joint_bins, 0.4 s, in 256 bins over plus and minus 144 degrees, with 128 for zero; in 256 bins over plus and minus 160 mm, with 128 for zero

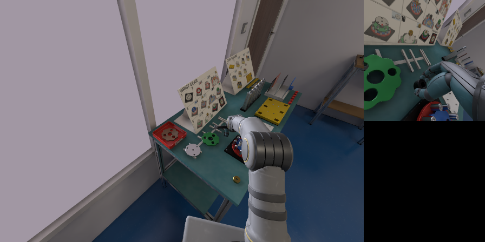R joints -9 40 -6 87 -12 17 23, 627 36 855, 0 0 -100, 99 -12 0, 21, tips 13 23 104, 19 57 105, 5 58 105. Torso joints 503. Base. Camera 21 176 1481, 72 15 -68, 20 -98 0

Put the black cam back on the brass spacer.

139 119 136 132 133 132 114 21 128 128 128 128 128 128 128 128 128 128 128 128 128
